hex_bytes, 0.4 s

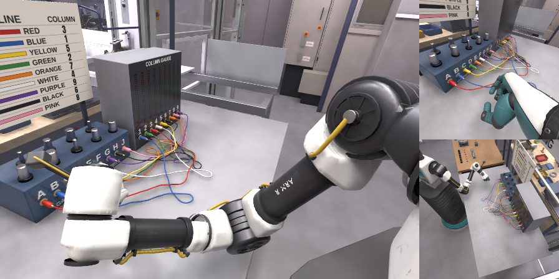R -242 413 388, -47 88 7, 15 0 99, 10, tips 17 29 106, 17 65 108, 6 43 74, -10 41 66, -21 39 60. Base. Camera 515, 4 48 87, 100 -8 0

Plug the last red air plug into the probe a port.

done
